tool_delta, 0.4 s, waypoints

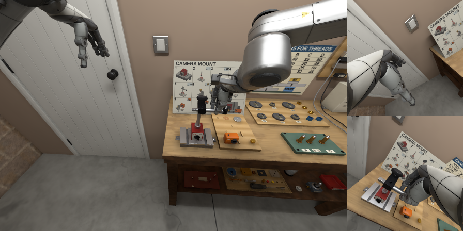R 156 284 378, -6 100 4, 5 -4 100, 8, tips 17 38 134, 26 62 135, 6 63 135, -11 47 60. L -262 130 461, 0 100 0, -5 0 -100, 104, tips 9 10 133, 25 -112 135, 7 -113 135, -11 -113 131. Base. Camera 484, 0 64 77, 100 0 0

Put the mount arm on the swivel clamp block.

R499503500501500495492t499524490i497485494m500491496r500500500 L500500500
